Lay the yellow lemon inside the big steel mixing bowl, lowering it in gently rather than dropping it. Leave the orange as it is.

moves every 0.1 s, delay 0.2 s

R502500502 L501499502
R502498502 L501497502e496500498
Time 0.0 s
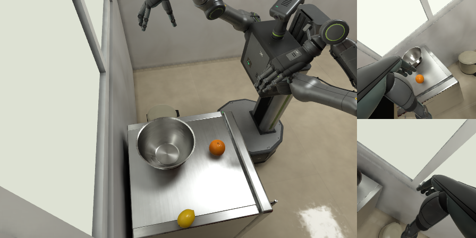C553 R476629476500600500402500482114t518487647i525624648m505625649r485625645l467623622e542633530 L593652410500600500598500518114t518513647i525376648m505376649r485375645l467377622e672647369

R501494502e502493499 L501493502e497496498
R501487502e502487499 L501487502e497489498
R502480503e501480499 L501480502e496483498
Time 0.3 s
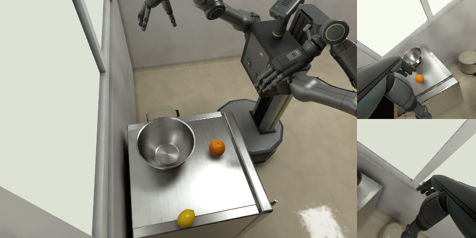C553 R476629476500600500402500482114t518487647i525624648m505625649r485625645l467623622e542633530 L593652410500600500598500518114t518513647i525376648m505376649r485375645l467377622e672647369

R502474503e504472499 L501473502e500475501
R502468502e511461499 L500467502e509466508
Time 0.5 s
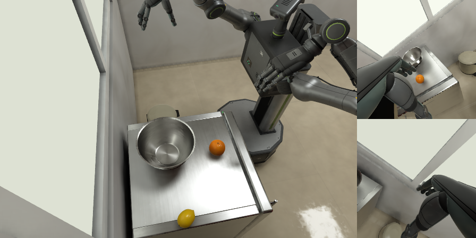C553 R476628476500600500402500482114t518487647i525624648m505625649r485625645l467623622e542632530 L593651410500600500598500518114t518513647i525376648m505376649r485375645l467377622e672645369

R502466502e515456498 L500464502e511462511
R502466502e511460499 L501466502e506465507
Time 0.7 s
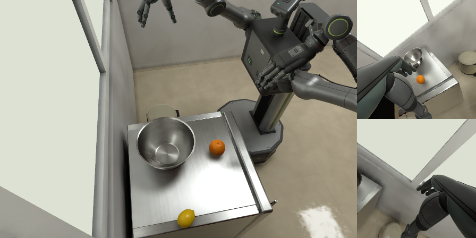C553 R476624476500600500402500482114t518487647i525624648m505625649r485625645l467623622e542628530 L593647410500600500598500518114t518513647i525376648m505376649r485375645l467377622e672641369

R502469502e505467499 L501468502e500470500
R501471502e502471499 L500470502e496473497
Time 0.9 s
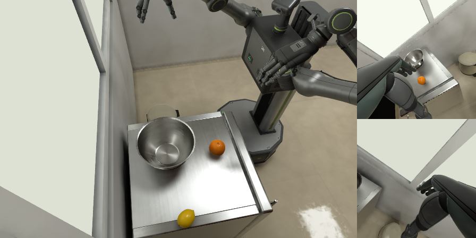C553 R476619476501600500402501482114t518487647i525624648m505625649r485625645l467623622e544621530 L592642410501600500598499518114t518513647i525376648m505376649r485375645l467377622e675635372

R500472501e501471499 L499470501e496473497
R501471502e501470499 L500469501e497473497
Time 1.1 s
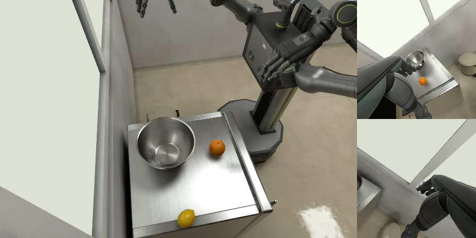C553 R477613476500600500402500482114t518487647i525624648m505625649r485625645l467623622e545615530 L593637410500600500598500518114t518513647i525376648m505376649r485375645l467377622e676630373

R502470502e503469499 L501469502e498472498
R503471503e499473499 L502470502e495474496
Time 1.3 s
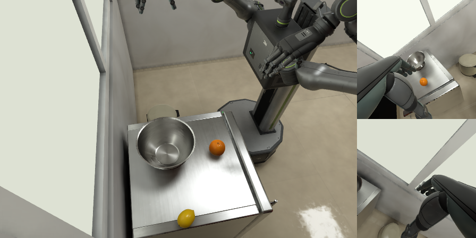C553 R476609476500600500402500482114t518487647i525624648m505625649r485625645l467623622e545611530 L592632410500600500598500518114t518513647i525376648m505376649r485375645l467377622e676625373

R502471502e500473499 L501471502e495474496
R502472502e499474499 L501471502e494475495
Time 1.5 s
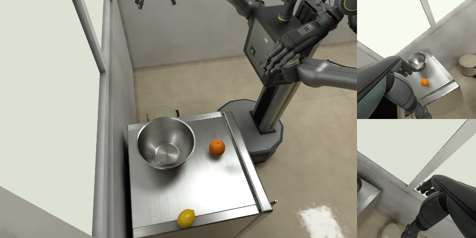C553 R476604476500600500402500482114t518487647i525624648m505625649r485625645l467623622e545606530 L592627410500600500598500518114t518513647i525376648m505376649r485375645l467377622e676620373

R502471502e503469499 L500470502e497472498
R502471502e501471499 L501470502e496474497
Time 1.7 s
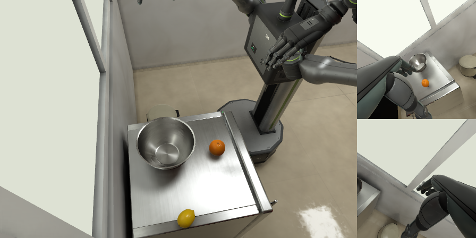C553 R476600476500600500402500482114t518487647i525624648m505625649r485625645l467623622e545602530 L593623410500600500598500518114t518513647i525376648m505376649r485375645l467377622e676616372

R503470503e503469499 L501469502e497472498
R502471503e500472499 L501470502e495474496
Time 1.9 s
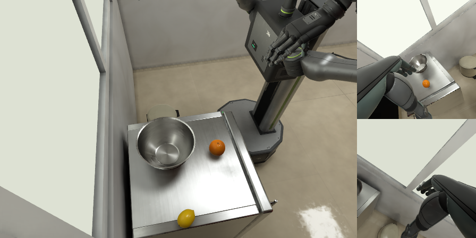C553 R476596476500600500402500482114t518487647i525624648m505625649r485625645l467623622e545597530 L592620410500600500598500518114t518513647i525376648m505376649r485375645l467377622e676611372

R502471503e501471499 L501470502e496473497
R501473502e499474499 L501471502e493475494
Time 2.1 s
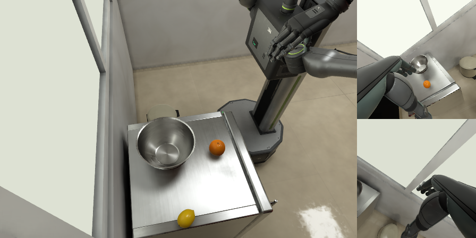C553 R476591476500600500402500482114t518487647i525624648m505625649r485625645l467623622e545593530 L593614410500600500598500518114t518513647i525376648m505376649r485375645l467377622e676607372

R502476502e491482499 L501475502e484482486
R502482502e490489499 L501481502e481489484
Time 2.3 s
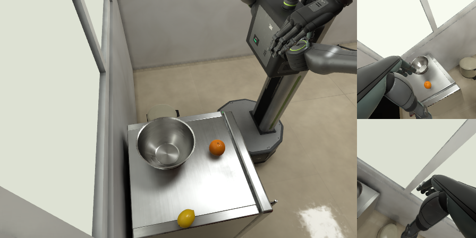C553 R476587476500600500402500482114t518487647i525624648m505625649r485625645l467623622e545588530 L593610410500600500598500518114t518513647i525376648m505376649r485375645l467377622e676602372

R502489502e493494499 L500488501e484495488
L500494501
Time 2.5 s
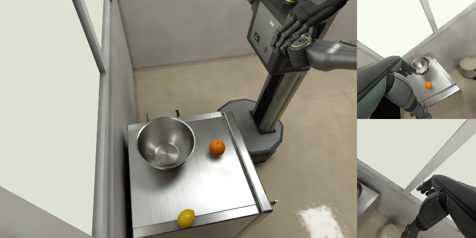C553 R476582476500600500402500482114t518487647i525624648m505625649r485625645l467623622e544585530 L593605410500600500598500518114t518513647i525376648m505376649r485375645l467377622e675598371

hold
hold
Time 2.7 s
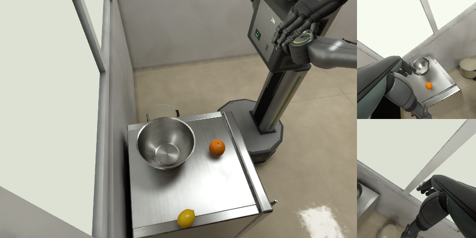C553 R476580476500600500402500482114t518487647i525624648m505625649r485625645l467623622e542584530 L593603410500600500598500518114t518513647i525376648m505376649r485375645l467377622e672597369

hold
R502499503
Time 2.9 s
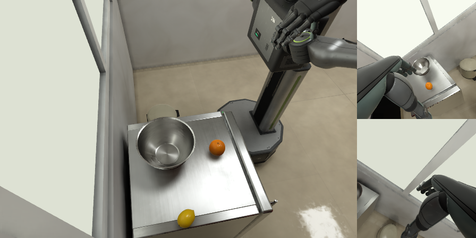C553 R476580476500600500402500482114t518487647i525624648m505625649r485625645l467623622e541584530 L592603410500600500598500518114t518513647i525376648m505376649r485375645l467377622e671597369

hold
hold
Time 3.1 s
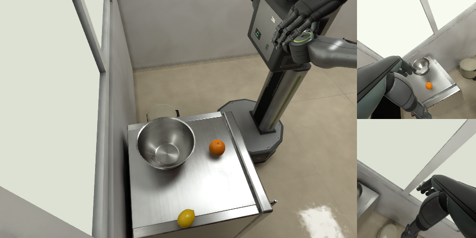C553 R476579476500600500402500482114t518487647i525624648m505625649r485625645l467623622e542583530 L593602410500600500598500518114t518513647i525376648m505376649r485375645l467377622e671597369

hold
L499498501501499500500
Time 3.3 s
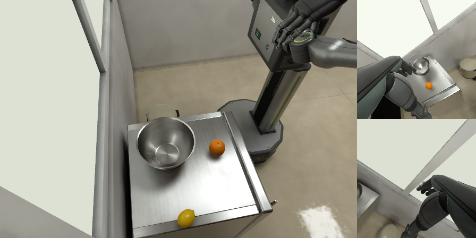C553 R476579476500600500402500482114t518487647i525624648m505625649r485625645l467623622e542583530 L593602410500600500598500518114t518513647i525376648m505376649r485375645l467377622e671597369

L496498500503497500500
L492498497506494500500
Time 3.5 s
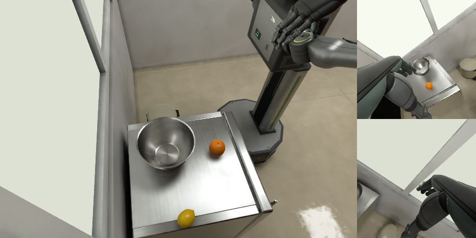C553 R476579476500600500402500482114t518487647i525624648m505625649r485625645l467623622e542583530 L592602410500600500598500518114t518513647i525376648m505376649r485375645l467377622e671597369

L488498495508491500500
L485498492510489499500
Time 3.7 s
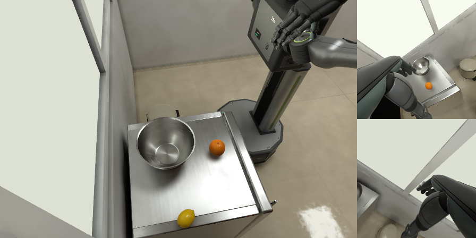C553 R476579476500600500402500482114t518487647i525624648m505625649r485625645l467623622e542583530 L592602410500600501598500519114t518513647i525376648m505376649r485375645l467377622e671597369

L481499489513486499500
L478500487515483499500
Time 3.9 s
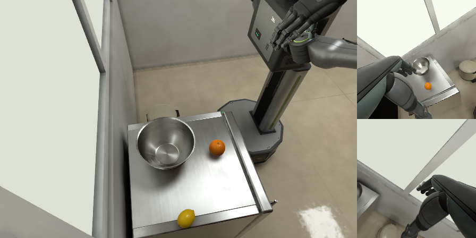C553 R476579476500600500402500482114t518487647i525624648m505625649r485625645l467623622e542583530 L591602409500600504598499522114t518513647i525376648m505376649r485375645l467377622e669597367

L474501484517480498500
L470504480518478497500
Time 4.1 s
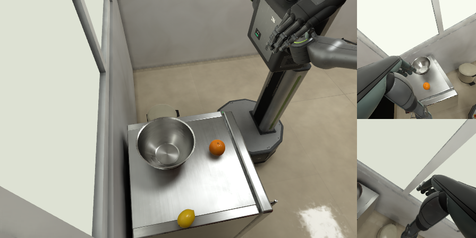C553 R476579476500600500402500482114t518487647i525624648m505625649r485625645l467623622e542583530 L587602407500599512595496529114t518513647i525376648m505376649r485375645l467377622e668598367

L468506477520475497500
L466509473521473497500
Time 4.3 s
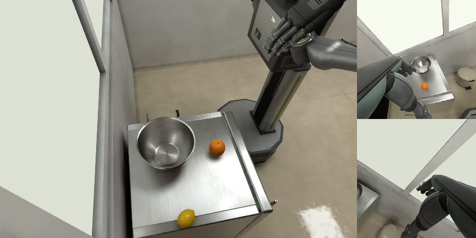C553 R476579476500600500402500482114t518487647i525624648m505625649r485625645l467623622e542583530 L583603405500598521592492538114t518513647i525376648m505376649r485375645l467377622e664599365

L464513469522470496500
L462518464523468494500
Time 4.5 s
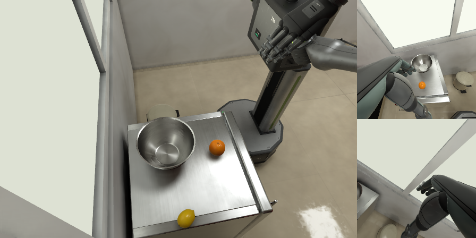C553 R476579476500600500402500482114t518487647i525624648m505625649r485625645l467623622e542583530 L578603402498595532586485549114t518513647i525376648m505376649r485375645l467377622e662600364

L462522461524466493500e477520488
L463527458524464492500e477524487
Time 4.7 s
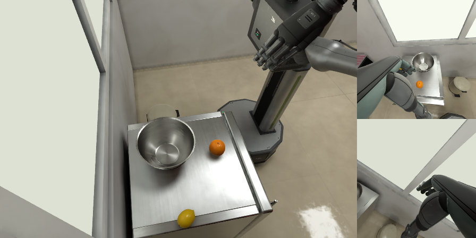C553 R476579476500600500402500482114t518487647i525624648m505625649r485625645l467623622e542583530 L574604399496591540580479557114t518513647i525376648m505376649r485375645l467377622e656603361

L464533455523462491500e476527487
L466539452523460490500e478530487
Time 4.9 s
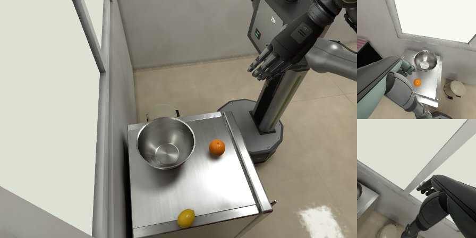C553 R476579476500600500402500482114t518487647i525624648m505625649r485625645l467623622e541583530 L566608392489584553565465568114t518513647i525376648m505376649r485375645l467377622e653606359

L469545449522459489500e480532488
L473550448521459488500e481534489
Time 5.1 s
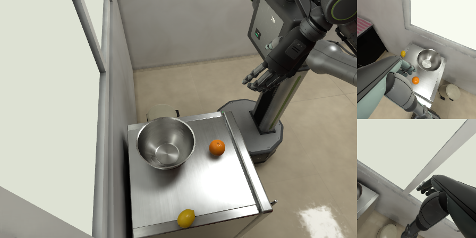C553 R476579476500600500402500482114t518487647i525624648m505625649r485625645l467623622e541584530 L559612385482577562548452573114t518513647i525376648m505375649r485375645l467377622e649610357

L478555447520459487500e483536489
L484558448519459486500e485537490
